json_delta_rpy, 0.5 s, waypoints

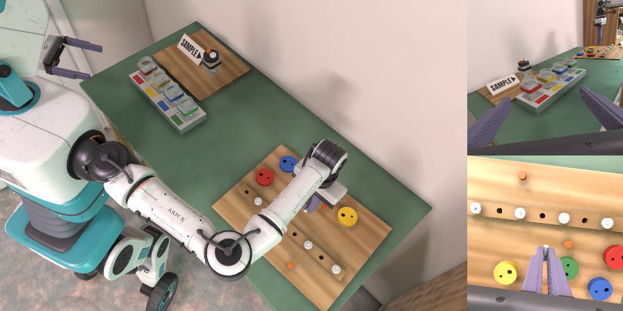R 264 -652 81, 0 -1 -100, 37 93 -1, 8. L 444 202 119, 33 -92 -21, -94 -33 0, 128. Base. Camera -199 -640 996, 48 23 -84, 43 -90 0

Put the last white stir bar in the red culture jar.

{"right": {"position": {"x": 42.6, "y": 111.6, "z": 11.2}, "rotation": {"roll": 0.5, "pitch": 0.2, "yaw": 16.8}, "grip": 0.05}, "left": {"position": {"x": 0.0, "y": 0.1, "z": -0.1}}}
